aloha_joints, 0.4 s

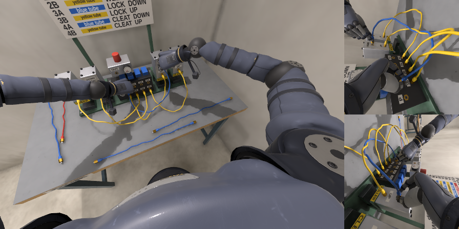R joints 74 49 -77 95 92 -36 -75, 648 -139 206, 72 8 -69, -12 99 0, 2, tips 15 35 124, 16 57 125, 6 45 62, -10 43 56, -22 42 51. L joints 103 28 -134 95 26 -12 35, 625 82 104, 57 9 -81, -16 99 -1, 0, tips 13 -35 125, 17 -56 126, 7 -45 63, -10 -43 56, -22 -42 51. Torso joints 755. Base. Camera 116 -20 601, 50 -16 -85, -30 -95 0
[1.803, 0.492, -2.344, 1.660, 0.453, -0.212, 0.612, 0.01, 0.013, -0.035, 0.125, 0.017, -0.056, 0.126, 0.007, -0.045, 0.063, -0.010, -0.043, 0.056, -0.022, -0.042, 0.051, 1.295, 0.853, -1.346, 1.649, 1.601, -0.627, -1.308, 0.02, 0.015, 0.035, 0.124, 0.016, 0.057, 0.125, 0.006, 0.045, 0.062, -0.010, 0.043, 0.056, -0.022, 0.042, 0.051, 0.755, 0.000, 0.000, 0.000]

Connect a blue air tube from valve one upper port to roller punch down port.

[1.842, 0.451, -2.394, 1.631, 0.531, -0.173, 0.640, 0.00, 0.015, -0.047, 0.120, 0.018, -0.043, 0.122, 0.006, -0.045, 0.064, -0.010, -0.043, 0.055, -0.021, -0.042, 0.051, 1.286, 0.857, -1.338, 1.651, 1.604, -0.611, -1.334, 0.00, 0.016, 0.045, 0.121, 0.018, 0.048, 0.122, 0.006, 0.045, 0.062, -0.010, 0.044, 0.056, -0.021, 0.042, 0.051, 0.755, 0.000, 0.000, 0.000]
